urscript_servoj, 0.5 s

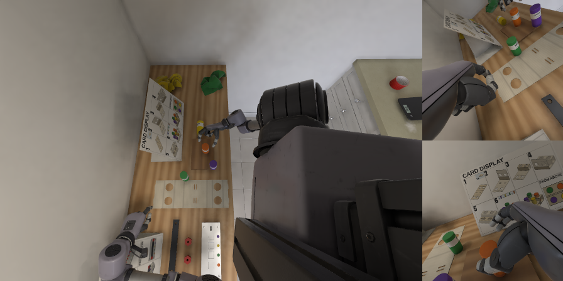R joints -33 26 64 -31 48 103, 233 -346 995, 26 80 -54, 96 -27 6, 70, tips 15 5 125, 24 89 125, 5 89 125, -11 40 66, -27 37 59. L joints 11 0 79 -151 86 97, 442 91 1053, -2 14 -99, -14 98 14, 0, tips 33 -78 95, 26 -110 121, 5 -40 64, -11 -38 59, -27 -36 55. Torso joints 768. Base. Camera 167 -53 1854, 5 -34 -94, -99 -14 0
servoj([-0.5734, 0.4562, 1.1208, -0.5424, 0.8446, 1.7903]) # right
rq_move(70) # right
set_thumb([0.015, 0.005, 0.125]) # right
set_index([0.024, 0.089, 0.125]) # right
set_middle([0.005, 0.089, 0.125]) # right
set_ring([-0.011, 0.040, 0.066]) # right
set_little([-0.027, 0.037, 0.059]) # right
servoj([0.1965, 0.0005, 1.3817, -2.6392, 1.5080, 1.6957]) # left
rq_move(255) # left
set_thumb([0.033, -0.078, 0.095]) # left
set_index([0.026, -0.110, 0.121]) # left
set_middle([0.005, -0.040, 0.064]) # left
set_ring([-0.011, -0.038, 0.059]) # left
set_little([-0.027, -0.036, 0.055]) # left
set_torso([0.768])
set_base([0.000, 0.000, 0.0000])

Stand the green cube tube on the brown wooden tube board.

servoj([-0.6047, 0.5225, 1.2428, -0.6723, 0.8153, 1.7500]) # right
rq_move(67) # right
set_thumb([0.015, 0.004, 0.125]) # right
set_ring([-0.012, 0.041, 0.065]) # right
set_little([-0.027, 0.038, 0.059]) # right
set_thumb([0.033, -0.079, 0.095]) # left
set_index([0.026, -0.110, 0.122]) # left
set_ring([-0.012, -0.038, 0.059]) # left
set_base([0.000, 0.000, 0.0003])
